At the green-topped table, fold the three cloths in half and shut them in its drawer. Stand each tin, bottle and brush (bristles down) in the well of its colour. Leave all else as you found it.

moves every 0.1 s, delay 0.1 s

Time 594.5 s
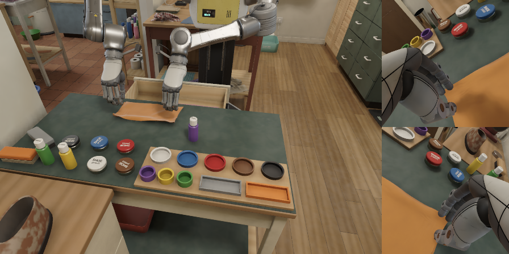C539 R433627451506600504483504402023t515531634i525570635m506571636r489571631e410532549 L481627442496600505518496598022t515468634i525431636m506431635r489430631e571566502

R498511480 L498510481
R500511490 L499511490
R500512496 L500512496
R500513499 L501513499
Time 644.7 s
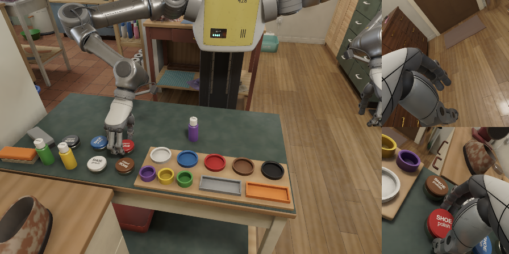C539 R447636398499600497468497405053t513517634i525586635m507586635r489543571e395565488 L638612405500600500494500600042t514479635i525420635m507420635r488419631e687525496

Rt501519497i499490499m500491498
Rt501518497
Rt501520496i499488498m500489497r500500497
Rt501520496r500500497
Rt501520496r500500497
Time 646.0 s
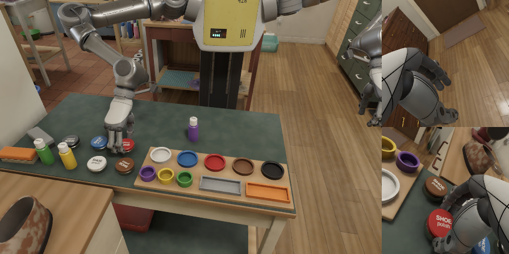C539 R447634398499600497468497405049t513519634i526583636m507583635r489546561e395564488 L638612405500600500494500600042t514479634i525420635m507420635r488419631e687525496

R515478497500497500500t501518497i499491499m500492499
R527478494500494500500t501517497m500492498
R535482492500493500500t501516497
R537488492500493500500t501516498i498492499e513502476
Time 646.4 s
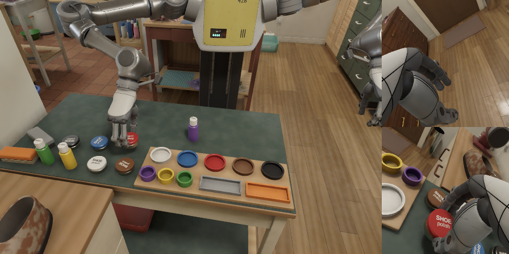C539 R453626397499600497472497404049t513519634i526583636m507583635r489547561e397562485 L638612405500600500494500600042t514479635i525420635m507420635r488419631e687525496

R538492492500492500500t501515498m500493499e516505474
R540494491500492500500t501515498e518506472
R541496491500492500500t501516498
R541497491500492500500t501516497m500493498
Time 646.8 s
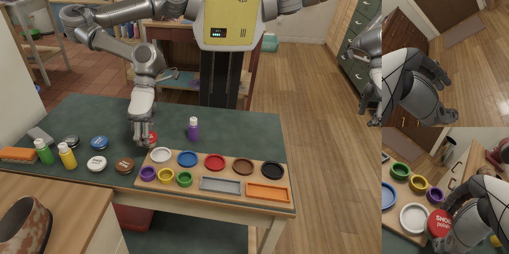C539 R470622393499600497483497401049t513518634i525583636m507583636r489547561e403563474 L638612405500600500494500600042t514479635i525420635m507420635r488419631e687525496

R541497491500492500500t501516497
R542498491500492499500t501515498
R543500491499492499500t501516497e527508473
R543501491499492500500t502517497e529506473
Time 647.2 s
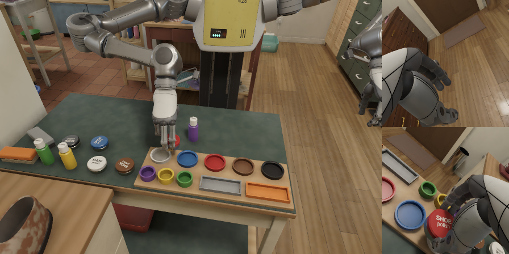C539 R488621389500600498495498400049t513518634i525583636m507583635r489547561e412567463 L639612405500600500494500600042t514479635i525420635m507420635r488419631e687525496

R542502491499492500500t502517497e528508476
R540502491500493499500t502517497m500492498e528508478
R535504492500495499500t502517497e526507481
R530505493499496500500t502517497
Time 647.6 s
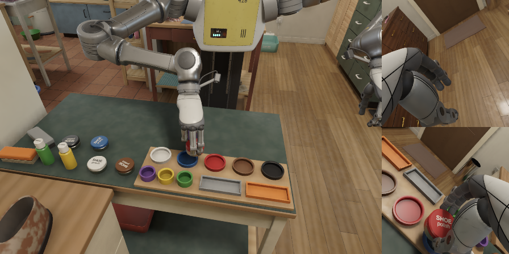C539 R506623384500600498506498400049t513518634i525584636m507583635r489547561e424570453 L639612405500600500494500600042t514479635i525420635m507420635r488419631e687525496

R524508495499497500500t502517497
R519510497499498499500t502517497
R512510498t502517497
R507508499t502517497
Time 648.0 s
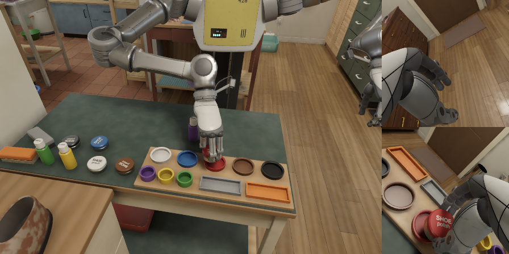C539 R517626382500600497511497401049t513518634i525584636m507583635r489547561e433573447 L639612405500600500494500600042t514479635i525420635m507420635r488419631e687525496

R503504500500499500500t502517497
Rt502517497
Rt502517497
Rt502517497
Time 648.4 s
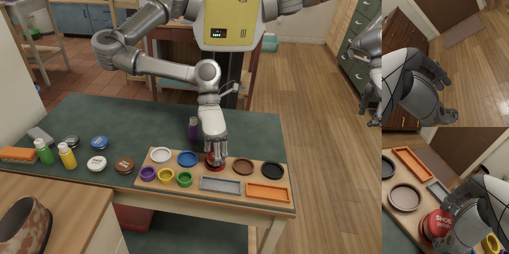C539 R519629381500600498512498401049t513518634i525584636m507583635r489547561e435575446 L639612405500600500494500600042t514479634i525420635m507420635r488419631e687525496

Rt502517497
Rt502517497
Rt502517497
R498499501t502517497
Rt502517497
Rt502517497
Rt502517497
Rt502517497
R499500501t502517497
R499502501
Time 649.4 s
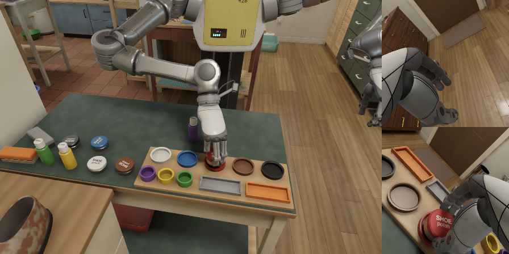C539 R519629381500600497512497401049t513518634i525584636m507583635r489547561e434575447 L639612405500600500494500600042t514479634i525420635m507420635r488419631e687525496

R499504501
R500505500
R500505500
R499504501
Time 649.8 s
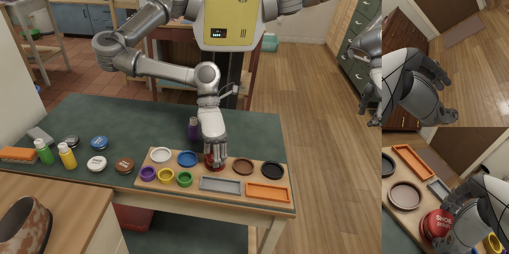C539 R519631381500600498512498401049t513519634i525584636m507583635r489547561e435576447 L639612405500600500494500600042t514479634i525420635m507420635r488419631e687525496

R499503501
hold
R499500501
hold
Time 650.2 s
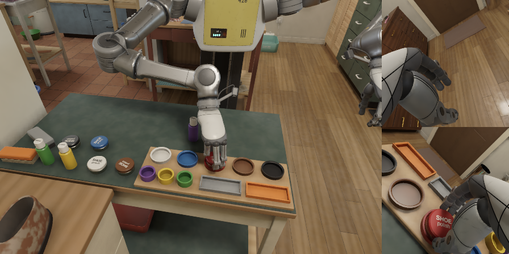C539 R519632381500600498512497401049t513519634i525584636m507583635r489547561e435577447 L639612405500600500494500600042t514479635i525420635m507420635r488419631e687525496

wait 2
Rt501509499i500495499m500496499
Rt500499500i500499500m500499500
Ri500501500m500501500
hold
Rt500500499i500501500m500501500
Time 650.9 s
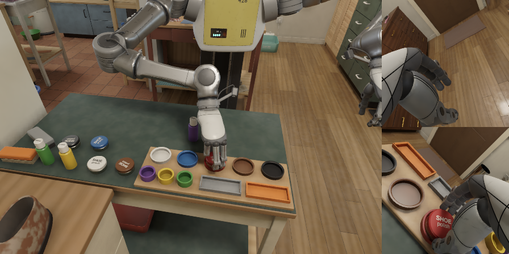C539 R519632381500600497512497401052t513517634i526585636m507584635r489547561e435577447 L639612405500600500494500600042t514479635i525420635m507420635r488419631e687525496

Rt500499500i500501500m500501500
Rt500497500i500503500m500503500
hold
Rt500497500i500503500m500503500r500499503
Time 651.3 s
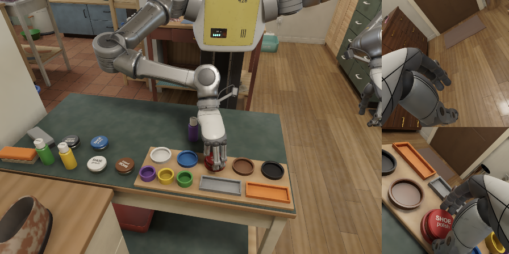C539 R519632381500600497512497401055t513515634i526586636m507586636r489547561e435577447 L639612405500600500494500600042t514479634i525420635m507420635r488419631e687525496

Rt499495500i500505500m500505500r500499505
Rr500499506
Rr500499506
Rr500499505
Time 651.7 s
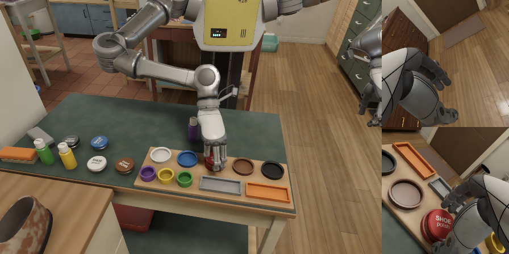C539 R519632381500600497512497401065t512511634i526592636m507591635r489546565e435577447 L639612405500600500494500600042t514479635i525420635m507420635r488419631e687525496

Rr500498504
hold
hold
R499494501
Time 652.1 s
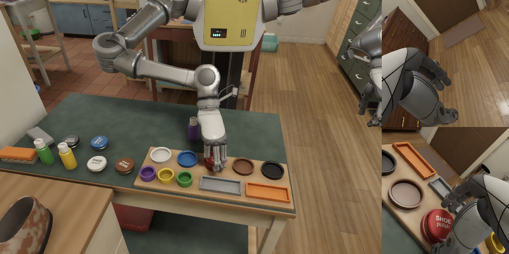C539 R519632381500600497512497401067t512509634i526592636m507592635r489543571e435577447 L639612405500600500494500600042t514479635i525420635m507420635r488419631e687525496

R499488501
R497482502500501500500
R492480503500502500500t500498500i500502500m500502500e494486500
R479480506500504500500t500497500i500503500m500503500e485485506
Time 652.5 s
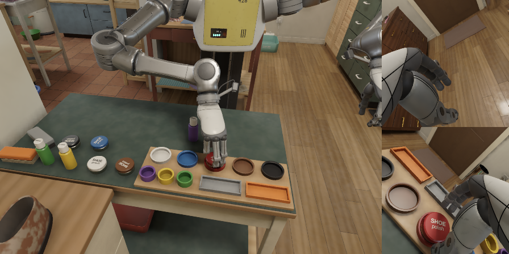C539 R518627381500600497511497401067t512509634i526593636m507592635r489543571e434575447 L639612405500600500494500600042t514479635i525420635m507420635r488419631e687525496

R466482509500506500500e476486513
R460487510500507500500e473489517
R458492510500506500500
R457495510501505500500
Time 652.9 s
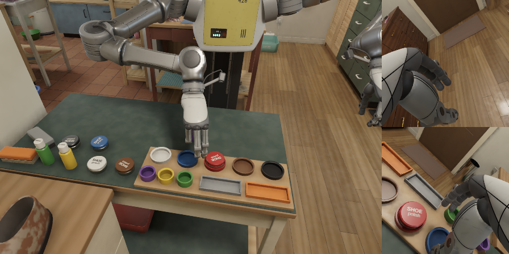C539 R505621384500600497502497400072t511507634i526595636m507595635r489543571e425569452 L639612405500600500494500600042t514479635i525420635m507420635r488419631e687525496

R456496511501505500500
R455496511500505500500
R455498512500505500500e474490527
R455498512500505500500e476487527
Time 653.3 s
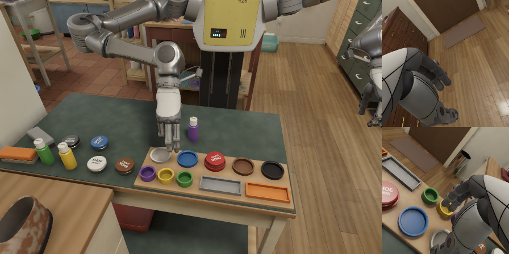C539 R486619388500600497495497400072t511507634i526595636m507595635r489543571e413566463 L639612405500600500494500600042t514479635i525420635m507420635r488419631e687525496

R454498511500505501500
R454499511501505500500
R454500511501506500500
R454501512500506500500
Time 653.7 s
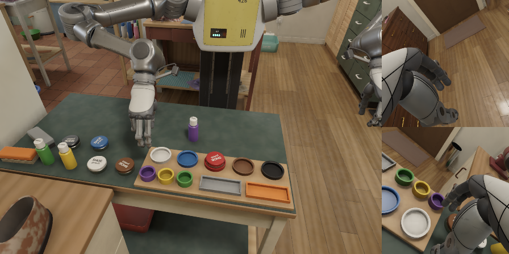C539 R467619393500600497488497401072t511507634i526595636m507595635r489543571e402561475 L639612405500600500494500600042t514479635i525420635m507420635r488419631e687525496

R453501512500506500500
R453502512500506500500e486486530
R454503511500505501500e488484527
R457503511500505501500
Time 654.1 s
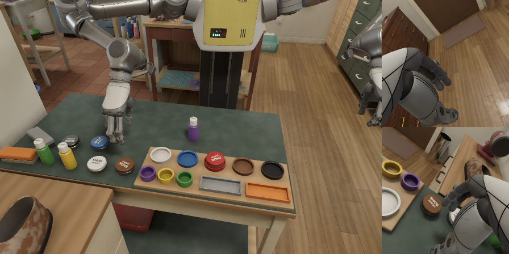C539 R447620397500600497479497402072t511507634i526595636m507595635r489543571e394556489 L638612405500600500494500600042t514479635i525420635m507420635r488419631e687525496

R460504510500505500500
R464507509500504500500
R467510508500503500500
R474515507
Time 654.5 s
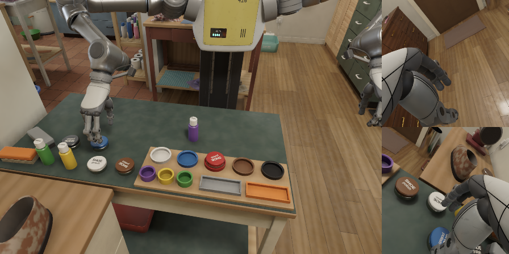C539 R430623401499600498473497404072t511507634i526595636m507595635r489543571e391551499 L638612405500600500494500600042t514479635i525420635m507420635r488419631e687525496

R482520506500501500500
R491522503
R497520501
R500516501
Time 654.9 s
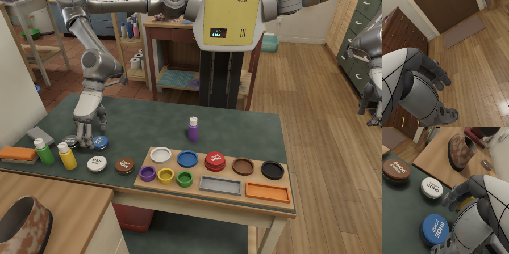C539 R424631402500600498472498404072t511507634i526595636m507595635r489543571e390553503 L638612405500600500494500600042t514479635i525420635m507420635r488419631e687525496

R501512502
R501506501
hold
hold
